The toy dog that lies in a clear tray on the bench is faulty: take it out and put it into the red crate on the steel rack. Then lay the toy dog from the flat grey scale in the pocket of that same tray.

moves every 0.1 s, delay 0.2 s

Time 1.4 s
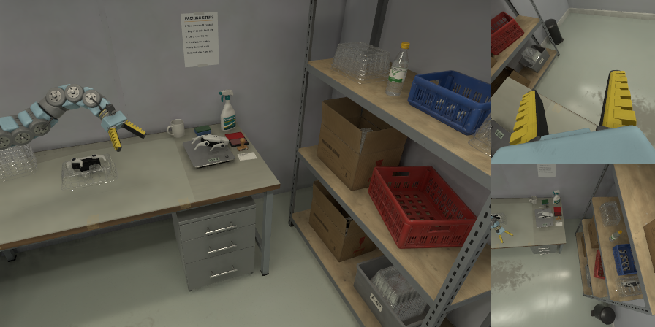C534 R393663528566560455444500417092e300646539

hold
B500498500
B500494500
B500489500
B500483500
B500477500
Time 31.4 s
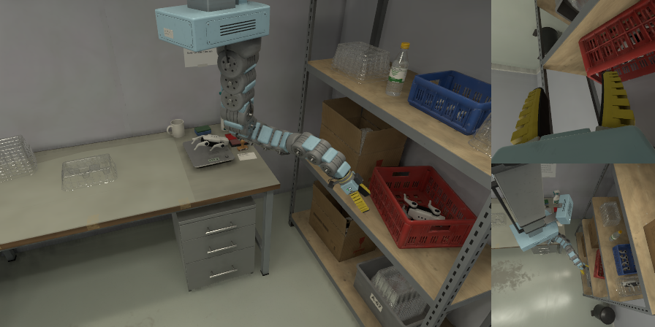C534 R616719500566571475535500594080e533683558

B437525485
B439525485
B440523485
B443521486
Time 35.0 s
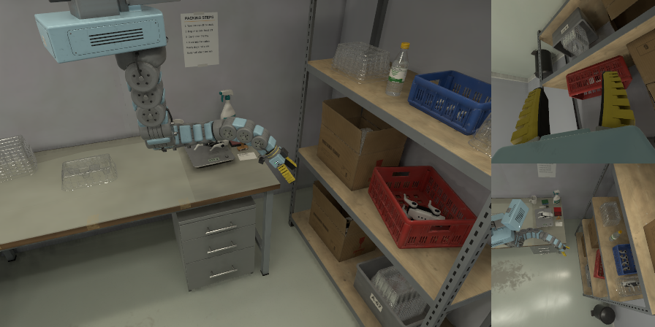C534 R554714552566574488517500599080e454673570

R485501551501494501500e484496516
R484500550501495501500e484493517
R481499549500495500500
R478499548500495500500
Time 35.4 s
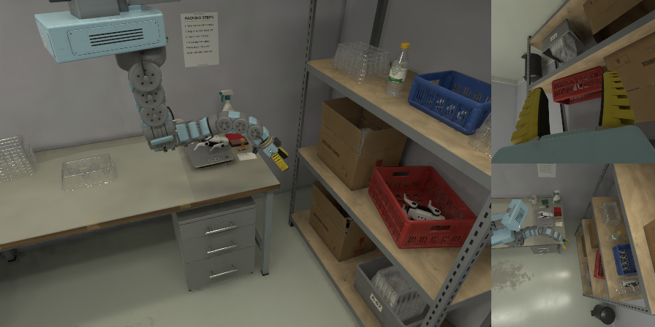C534 R547715575566575494509500600080e447673577

R474500547501495501500
R472501545501495501500
R471501544500495501500
R470501544500495501500
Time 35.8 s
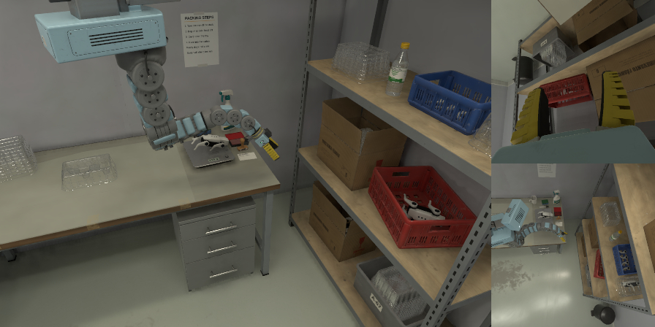C534 R539714594566575498503500600080e440672582

R469501543500495501500
R467502542500495501500
R465502540501495501500
R463501537501495501500
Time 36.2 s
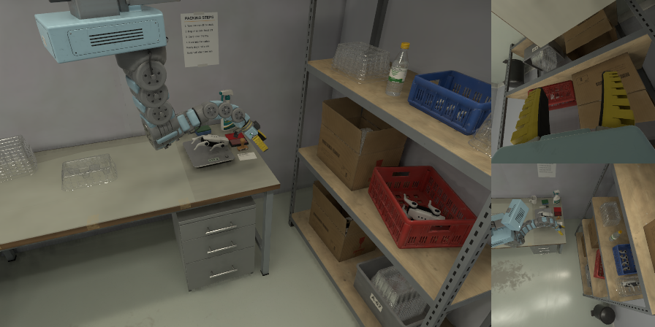C534 R525715613565576502496501600080e432671587

R460501535500495501500
R459501535500495501500
R459502534500495501500
R458503532500495501500
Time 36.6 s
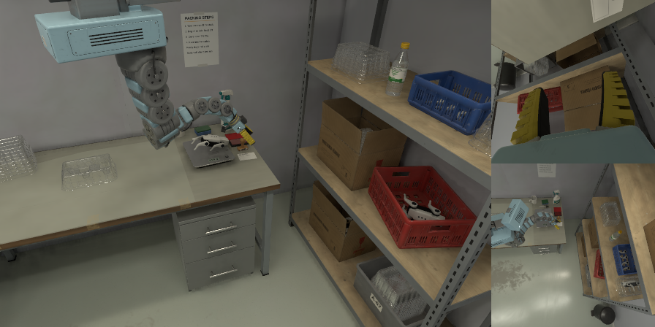C534 R506715632564577508488501599081e420670591

R457503530501495501500
R455503528500495501500
R454503526500495501500
R453502524501495501500
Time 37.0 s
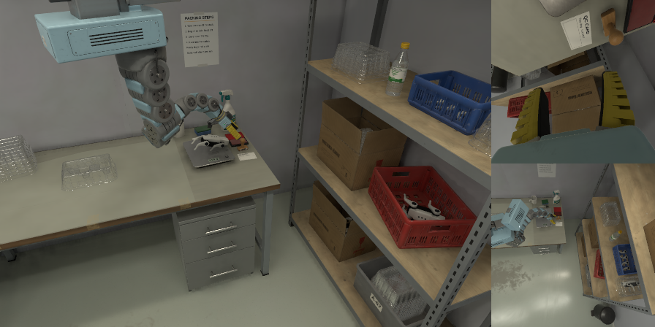C534 R487716646562577512480500598080e411670594

R452503520500495501500
R451504519500495502500
R452504519500496502500
R455504517500496501500
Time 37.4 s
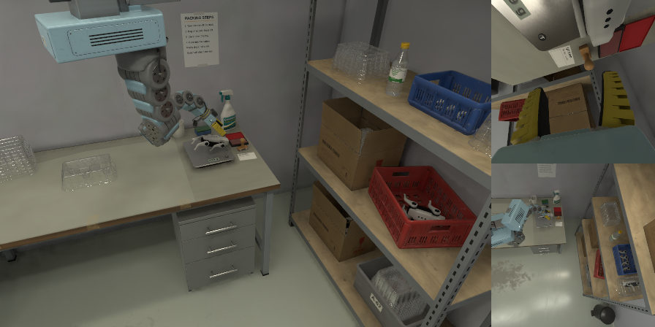C534 R466718657561578517473500596080e401669594

R462503515500496501500
R470503512500497501500
R485500508
R496500502500499501500
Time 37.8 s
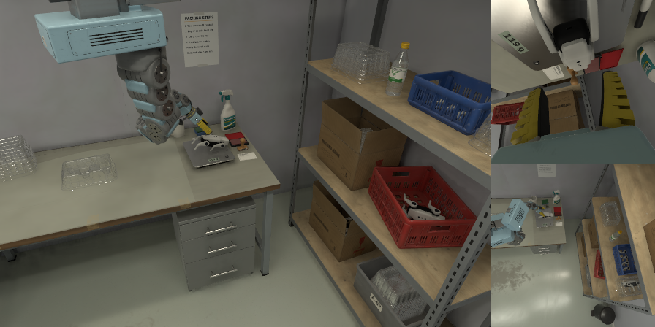C534 R447719664559579519468500595080e395668596

hold
hold
R506510502499500502500
R512520504499500504500e521501508
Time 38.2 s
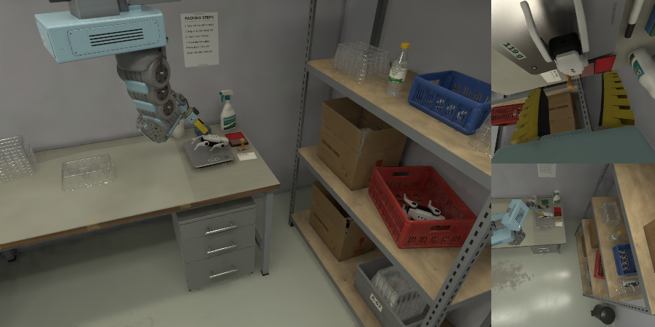C534 R445720665558579520467500594080e395667596

R517527505498500506500
R516529505498500507500
R514527504499500505500
R511523502500500503500
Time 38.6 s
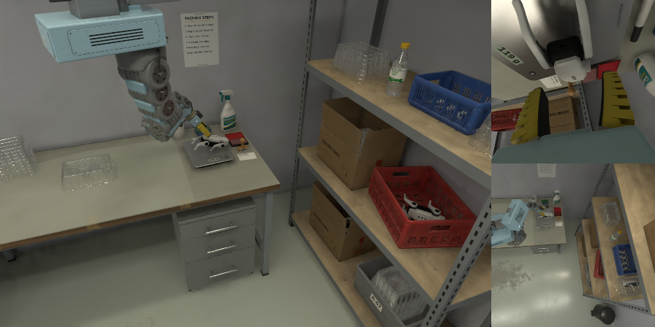C534 R450729667554583517468501595080e406669600

R507518501
R505512502
R503506501
hold
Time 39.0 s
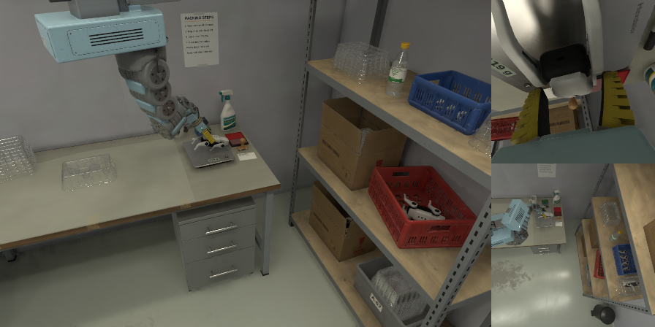C534 R455738668551584517468501595080e413672602

hold
R500501500
R501501500500500501460
R500500500500500500460
